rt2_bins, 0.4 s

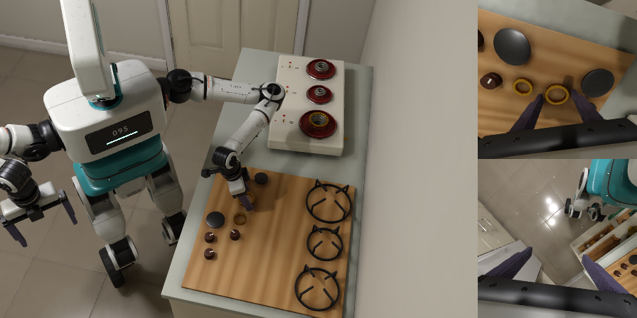R 330 -292 283, 0 0 -100, 0 100 0, 128. L 372 318 28, 10 27 -96, -94 35 0, 72. Base. Camera 1138 -163 1452, -52 30 -80, 50 87 0

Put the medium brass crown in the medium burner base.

0 128 128 128 128 128 128 0 128 128 128 128 128 128 155 128 128 128
